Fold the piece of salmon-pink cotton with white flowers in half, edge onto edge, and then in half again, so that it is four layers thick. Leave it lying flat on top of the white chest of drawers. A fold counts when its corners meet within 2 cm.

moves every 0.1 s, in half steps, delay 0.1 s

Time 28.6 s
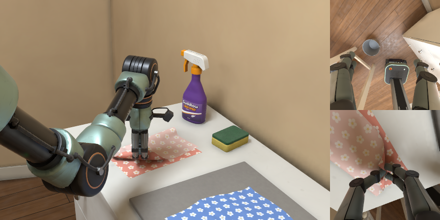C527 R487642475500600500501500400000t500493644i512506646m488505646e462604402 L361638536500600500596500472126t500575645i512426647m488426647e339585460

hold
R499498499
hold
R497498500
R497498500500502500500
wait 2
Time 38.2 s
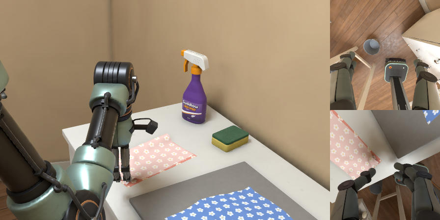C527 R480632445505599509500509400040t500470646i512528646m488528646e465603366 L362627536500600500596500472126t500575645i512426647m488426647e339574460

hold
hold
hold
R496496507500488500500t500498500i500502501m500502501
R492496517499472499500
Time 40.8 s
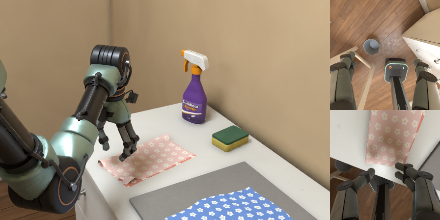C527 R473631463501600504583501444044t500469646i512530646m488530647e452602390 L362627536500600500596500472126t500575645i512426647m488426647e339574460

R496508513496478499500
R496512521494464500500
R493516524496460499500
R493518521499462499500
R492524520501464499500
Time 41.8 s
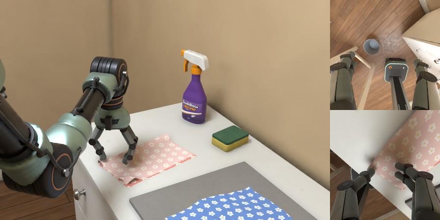C527 R471642473503600500599497490044t500469646i512530646m488530647e447600397 L362627536500600500596500472126t500575645i512426647m488426647e339574460

R499498499
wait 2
R499502499
R499504499
R500506497
R500506497
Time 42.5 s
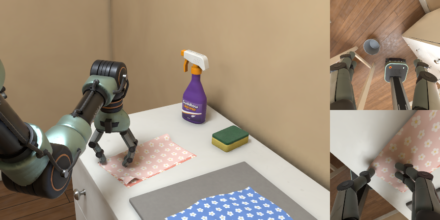C527 R471644473502600500599498490044t500469646i512530646m488530647e447600397 L362627536500600500596500472126t500575645i512426647m488426647e339574460

R500504497
R499504499
R500504497
R500504497
hold
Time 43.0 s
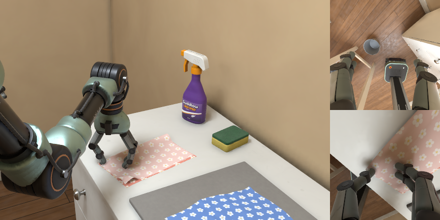C527 R471645473502600500599498490044t500469645i512530646m488530647e447600397 L361627536500600500596500472126t500575645i512426647m488426647e339574460

hold
R503504497t500502500i500498500m500498500
R506504497499502499500t500508498i500494499m500493498
R507504496t500514497i500490498m500489498
R508504497t500516496i500488497m500488497
R508502497t500513497i500490498m500490498
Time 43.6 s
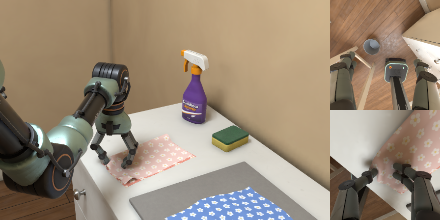C527 R472646473502600499599498489028t500478643i512524645m488523645e448600397 L361627536500600500596500472126t500575645i512426647m488426647e339574460

R507502496t500509498i500491499m500491499
R506500497t500507499i500493499m500493499
R506500497t500506499i500493499m500493499
R506502497t500505499i500494499m500494499
R506502497t500504499i500495499m500495499
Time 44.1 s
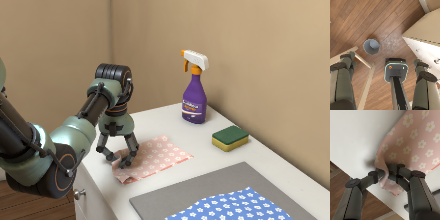C527 R474646472503600499599497489003t500491641i512512643m488511643e449600397 L362627536500600500596500472126t500575645i512426647m488426647e339574460

R504502499t500504500i500495500m500496500
R501502499t500504499m500496500
Ri500497500
Rt500505499i500496500m500496500
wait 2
R499502499
R500500497t500503500i500497500m500497500
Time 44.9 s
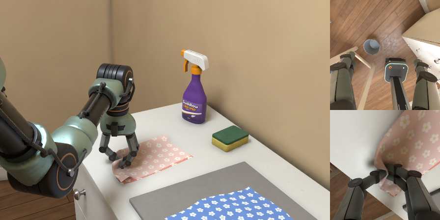C527 R475646472503600499599497489000t500494642i512507644m488507644e450600397 L361627536500600500596500472126t500575645i512426647m488426647e339574460

R500496497t500502500i500498500m500498500
R500492497t500501500i500499500
R500484497m500498500
R503478497t500501500i500499500
R508472497m500499500
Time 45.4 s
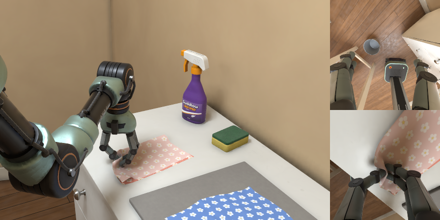C527 R475644472502600499599498489000t500493643i512507645m488507645e450600397 L362627536500600500596500472126t500575645i512426647m488426647e339574460

R511472497
R507482498
Rt500501500
hold
Ri500499500
Rm500498500
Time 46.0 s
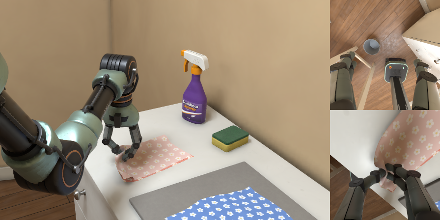C527 R477640472502600499599497489000t500493643i512507645m488507645e452599398 L362627536500600500596500472126t500575645i512426647m488426647e339574460

R500496497501498501500
R510490501501494501500
R524484504501488501500
R541476509503478503500
R552474512503470503500t500502500i500498500
R555480512503466500500
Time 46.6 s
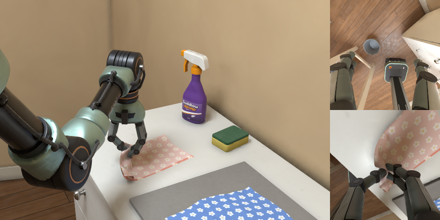C527 R481637473501600501600499499000t500493644i512507645m488507646e457597399 L361627536500600500596500472126t500575645i512426647m488426647e339574460

R550490509503464497500
R544496509503462497500m500497499
R538502509503462497500t500503499i500498499
R533506512503462497500
R527508512503462497500
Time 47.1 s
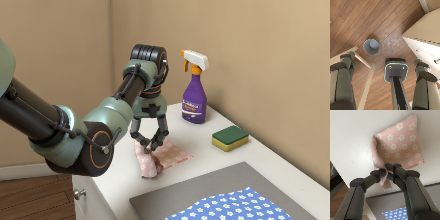C527 R495635477502600503595498532000t500493644i512507646m488507646e465592402 L362627536500600500596500472126t500575645i512426647m488426647e339574460

R521506515503462497500
R516506518504462496500
R512506520504462496500
R506506520503462494500
R503506520501464496500
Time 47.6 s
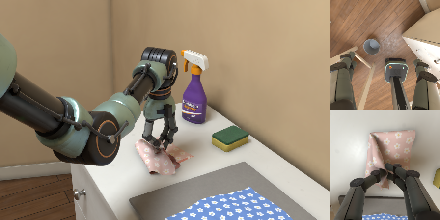C527 R501638482503600506577494563000t500494644i512507646m488507646e467588405 L362627536500600500596500472126t500575645i512426647m488426647e339574460

R500506520501464496500
R499504518501462496500
R497504517501462496500
R495504514501464496500
R495504514501464496500
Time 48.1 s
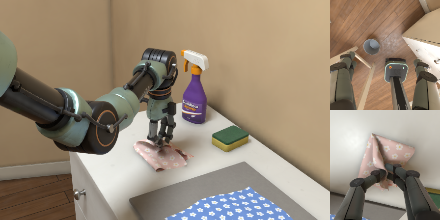C527 R501640488504600508550491586000t500494644i512507646m488507646e466585410 L362627536500600500596500472126t500575645i512426647m488426647e339574460

R494502511501470496500
R494500506501480499500
R497500500
R500498497500498500500
hold
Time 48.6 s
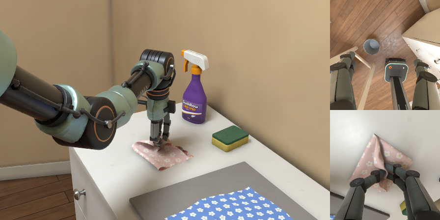C527 R500641491505599510529489595000t500494644i512507646m488507646e465584411 L362627536500600500596500472126t500575645i512426647m488426647e339574460

hold
hold
R503498508
R504500518
R502498513
hold
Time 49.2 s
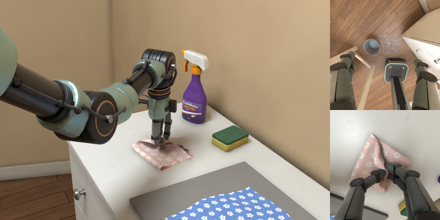C527 R501641493504599509529490595000t500494644i512507646m488507646e466582414 L362627536500600500596500472126t500575645i512426647m488426647e339574460

hold
hold
hold
R506498497
R511498497
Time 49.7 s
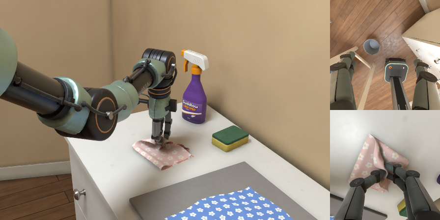C527 R501641493505599510529490595000t500494644i512507646m488507646e466581414 L362627536500600500596500472126t500575645i512426647m488426647e339574460

Rt500499500i500501500m500500499
Rt500494501i500505501m500505500
Rt500490501i500509501m500508500
Rt500491501m500508501
hold
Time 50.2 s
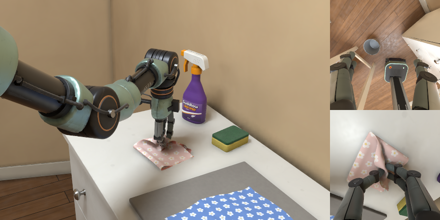C527 R503641493505599510529490595005t500489645i512511646m488510646e467581415 L362627536500600500596500472126t500575645i512426647m488426647e339574460

hold
Rt500499500
Rt500496500i500504500m500504500
Rt500488500i500512500m500513500
Rt500486500i500514500m500514500
Ri500511500
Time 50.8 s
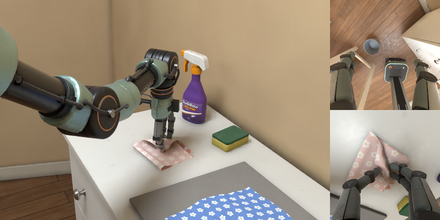C527 R503641493505599510529490595028t500477646i512522647m488522647e467581415 L362627536500600500596500472126t500575645i512426647m488426647e339574460

hold
hold
hold
hold
hold
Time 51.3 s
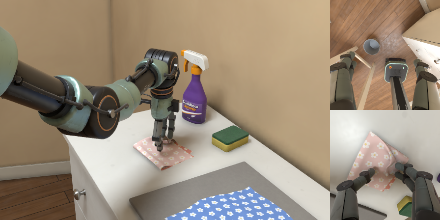C527 R503641493505599510529490595044t500469645i512530647m488530647e467581415 L362627536500600500596500472126t500575645i512426647m488426647e339574460

hold
R497496497
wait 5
R510500501503500497500
R520502508504500496500
R521500512507500496500
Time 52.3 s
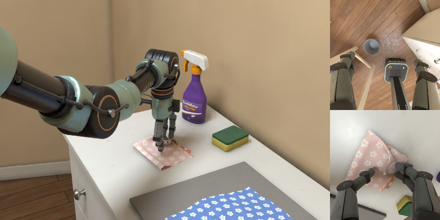C527 R504642494506599511529488595044t500469645i512530647m488530647e467580415 L362627536500600500596500472126t500575645i512426647m488426647e339574460

R517496517507500496500
R509496523507500496500
R500494528510500496500
R495496528508500497500
R495494526508500497500
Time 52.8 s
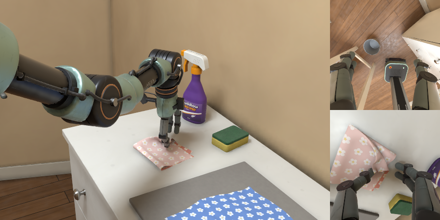C527 R507642501509598517528481594044t500469645i512530647m488530647e468576418 L362627536500600500596500472126t500575645i512426647m488426647e339574460

R496490524508500497500
R495488520507500496500
R495488520508500494500
R495492520510500496500
R495496520508500497500
